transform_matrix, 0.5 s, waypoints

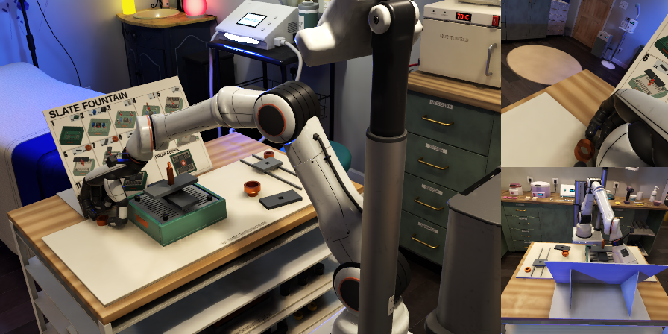R 741 215 7, -6 23 -97, 96 26 0, 25, tips 23 34 154, 24 98 156, 9 62 106, -14 57 94, -30 55 85. Base. Camera -447 727 740, 68 -59 -43, -67 -74 -5
matrix: -0.255 0.965 -0.064 0.741 0.936 0.263 0.235 0.215 0.244 0.000 -0.970 0.007; gripper: 0.025; thumb: 0.023 0.034 0.154; index: 0.024 0.098 0.156; middle: 0.009 0.062 0.106; ring: -0.014 0.057 0.094; little: -0.030 0.055 0.085
base: 0.000 0.000 0.000

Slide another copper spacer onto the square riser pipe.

matrix: -0.246 0.967 -0.061 0.740 0.939 0.253 0.231 0.215 0.239 0.000 -0.971 0.006; gripper: 0.015; thumb: 0.024 0.040 0.154; index: 0.025 0.091 0.157; little: -0.030 0.056 0.085
base: 0.000 0.000 -0.001
